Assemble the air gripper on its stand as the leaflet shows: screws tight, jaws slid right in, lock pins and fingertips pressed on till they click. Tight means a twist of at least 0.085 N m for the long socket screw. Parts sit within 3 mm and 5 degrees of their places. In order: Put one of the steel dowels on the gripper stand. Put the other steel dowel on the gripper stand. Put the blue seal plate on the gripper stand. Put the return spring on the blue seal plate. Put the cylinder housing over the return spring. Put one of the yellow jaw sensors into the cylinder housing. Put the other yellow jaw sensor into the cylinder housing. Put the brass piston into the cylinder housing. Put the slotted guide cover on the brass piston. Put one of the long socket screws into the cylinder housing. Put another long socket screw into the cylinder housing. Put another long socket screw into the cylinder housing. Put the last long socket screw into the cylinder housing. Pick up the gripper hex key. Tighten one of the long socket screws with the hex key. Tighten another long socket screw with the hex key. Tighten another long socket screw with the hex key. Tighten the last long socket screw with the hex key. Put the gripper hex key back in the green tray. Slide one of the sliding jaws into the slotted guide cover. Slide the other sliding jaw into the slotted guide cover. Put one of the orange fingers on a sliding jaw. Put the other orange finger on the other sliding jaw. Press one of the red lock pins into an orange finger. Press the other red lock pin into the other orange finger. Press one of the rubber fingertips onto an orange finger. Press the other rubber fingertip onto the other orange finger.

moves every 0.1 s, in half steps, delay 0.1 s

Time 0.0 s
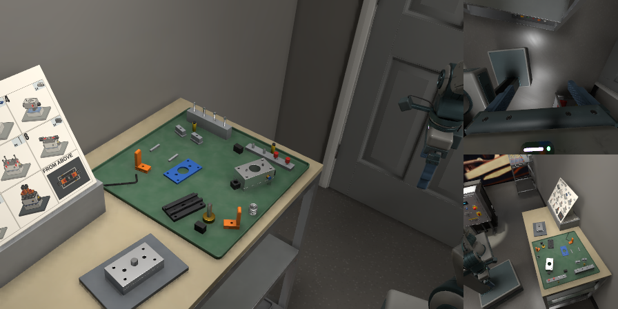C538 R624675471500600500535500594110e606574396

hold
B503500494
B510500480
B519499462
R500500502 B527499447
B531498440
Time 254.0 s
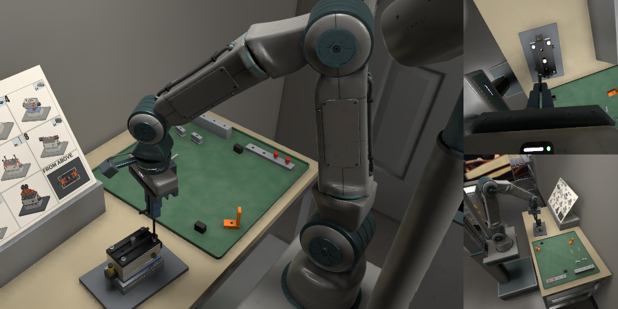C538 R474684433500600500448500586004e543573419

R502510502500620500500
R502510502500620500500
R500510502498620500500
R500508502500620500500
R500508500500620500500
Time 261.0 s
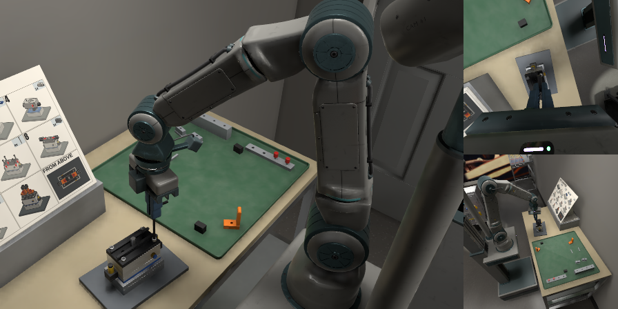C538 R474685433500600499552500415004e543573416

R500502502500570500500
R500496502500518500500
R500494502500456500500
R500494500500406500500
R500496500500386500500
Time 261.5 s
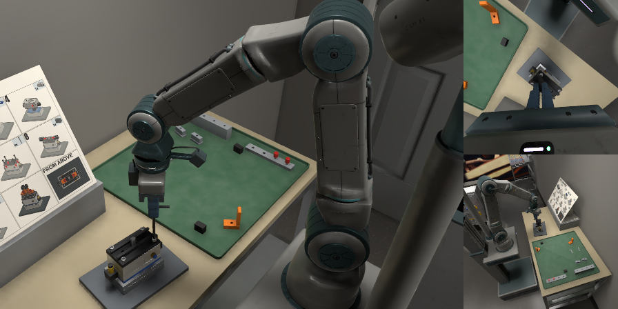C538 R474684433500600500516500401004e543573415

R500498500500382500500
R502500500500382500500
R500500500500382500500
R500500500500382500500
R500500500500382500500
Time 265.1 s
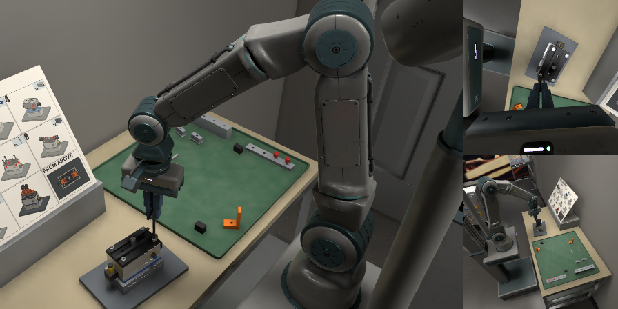C538 R474685432500600500406500535004e543573418

R502510502500620500500
R502510502500620498500
R502510502498620498500
R502510502500620498500
R502510500500618500500
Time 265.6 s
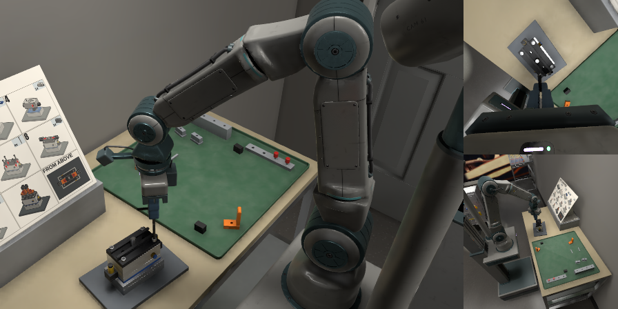C538 R474685433500600500491500600004e543573417

R502510500500618500500
R500510500498620498500
R500510502498620498500
R502508502500620500500
R502508502500620500500
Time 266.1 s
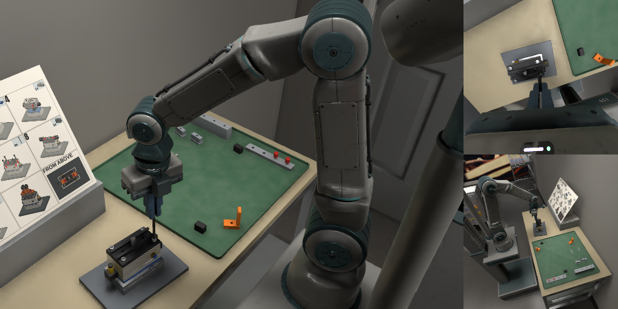C538 R474685433500600500585500552004e542573417

R502508502500620500500
R502508502500618498500
R502508502500618500500
R500508502500620500500
R500508502500620498500
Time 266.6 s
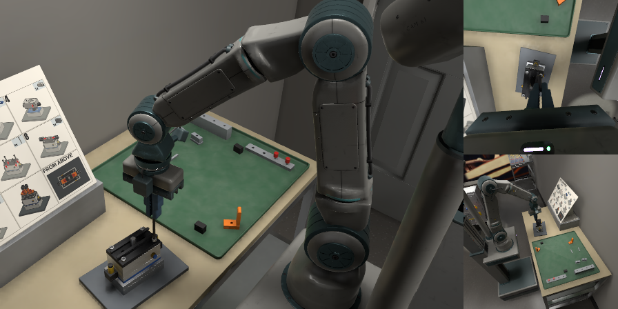C538 R474685433500600499584500446004e542573416

R500508502500620498500
R500508502502612500500
R502502500502570500500
R500496500502516500500
R500494502500454500500
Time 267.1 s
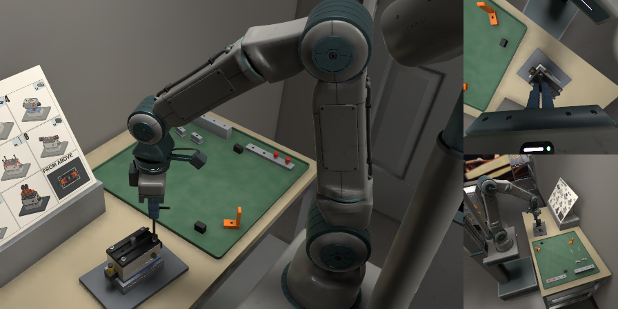C538 R474685433500600500503500400004e542573415

R500494500500406500500
R500496500500386500500
R500498500500384500500
R500500500500382500500
R498502500500382500500
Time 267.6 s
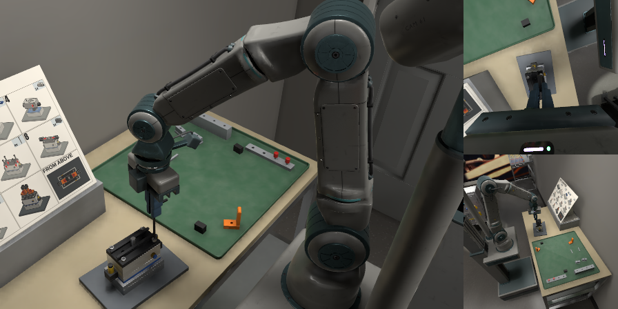C538 R474684433500600500573500432004e543573415

R498502500500382500500
R500500500500382500500
R502500500500382500500
R500500500500380500500
R500500500500380498500
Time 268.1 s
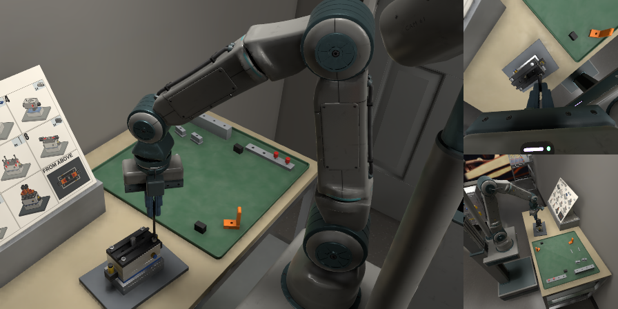C538 R474684433500600500593500536004e543573416

R500500500500382498500
R500500500500382500500
R500498500500382500500
R500498500500380500500
R500500500500380500500
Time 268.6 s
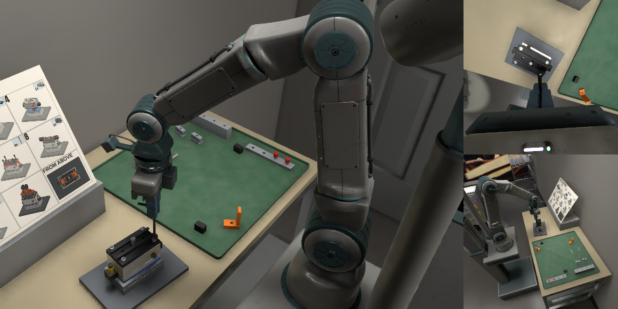C538 R474684433500600500509500600004e543573417

R500502500500382500500
R500500500500382500500
R502500500500382500500
R502500500500382500500
R502500500500380500500
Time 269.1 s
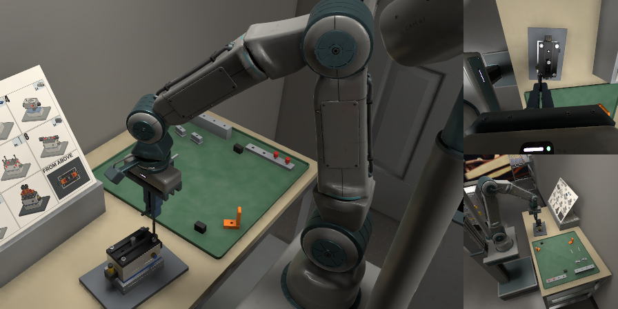C538 R474684433500600500414500551004e543573418

R500500500500380500500
R500500500500382500500
R502500502500390500500
R502500500500430500500
hold
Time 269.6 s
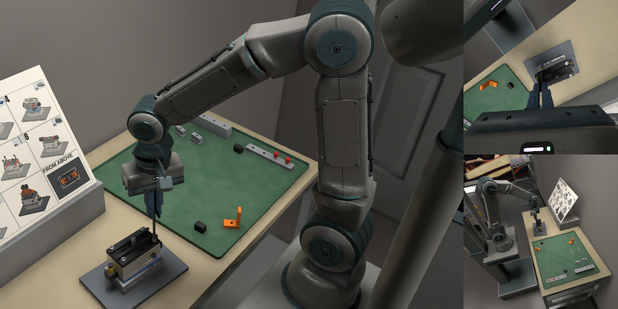C538 R474684433500600500416500446004e544573419

hold
R500500500500500500500
hold
R500504498500510500500
R500508498498528500500
R498508498498554500500
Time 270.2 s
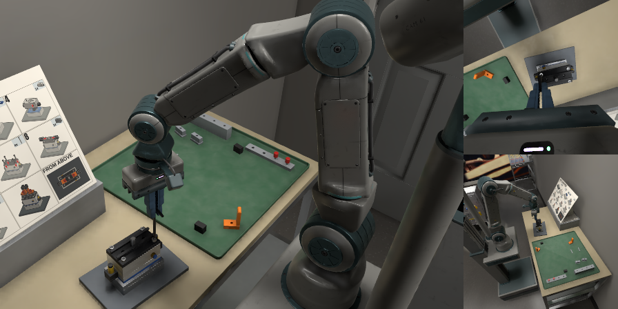C538 R474684433500600500420500440004e544573419

R500508498500578500500
R500508498500600500500
R500508500500614500500
R500508500498618500500
R500508502498618500500
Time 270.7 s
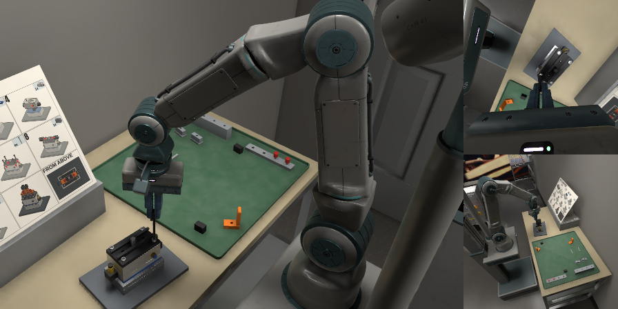C538 R474685432500600500401500513004e543573418

R500508502500620500500
R500508502500620498500
R500508502500620498500
R502508502500620500500
R502508502500620500500
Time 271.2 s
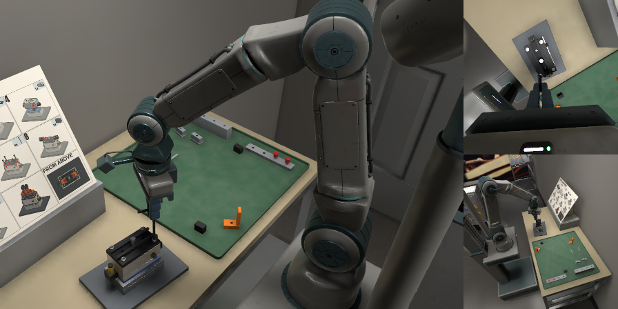C538 R474685433500600500468500595004e543573417

R500508502500620500500
R500508502500620498500
R500508502500620498500
R500508502500620500500
R500508502500620500500
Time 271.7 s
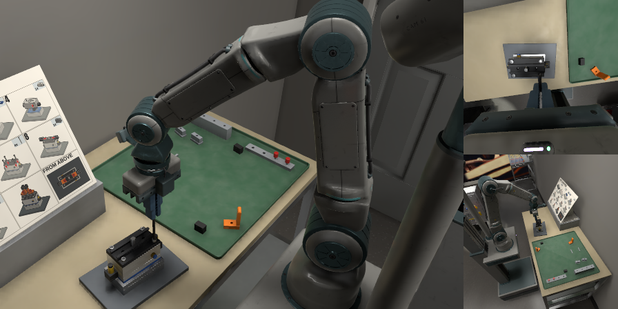C538 R474685433500600500572500570004e542573417

R500508502500620500500
R500508502500620500500
R500508502500620500500
R500510500502620500500
R502510500502620500500
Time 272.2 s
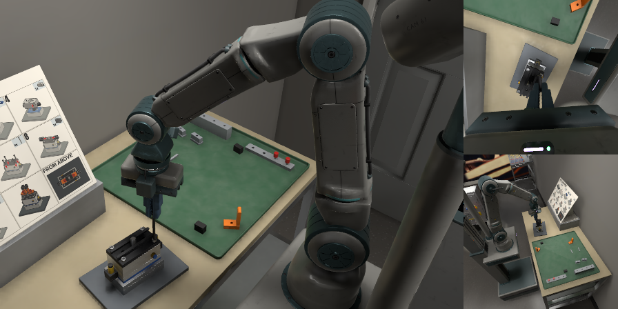C538 R474685433500600499594499466004e542574416

R502510500500620500500
R502508500500620500500
R502508500500610500500
R502502500500570500500
R502498500500518500500
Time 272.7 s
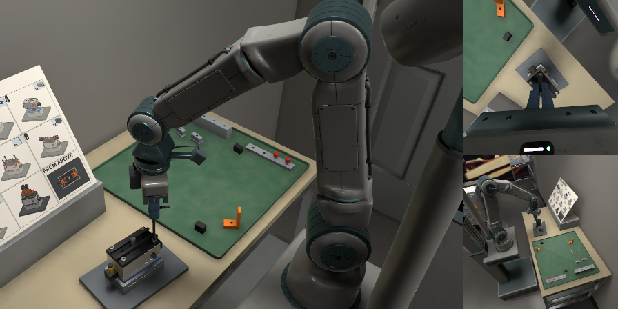C538 R474685433500600500513500401004e542573415

R500494502500456500500
R500492502500406500500
R500496502500386500500
R500500500500382500500
R500500500500382500500
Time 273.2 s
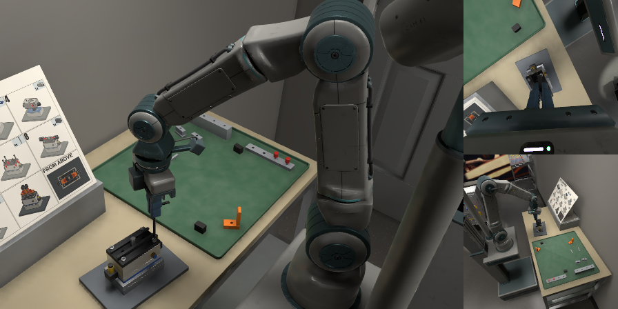C538 R474684433500600500556500417004e543573415

R498500500500382500500
R498500500500382500500
R498500500500382500500
R500500500500382500500
R500500500500380500500
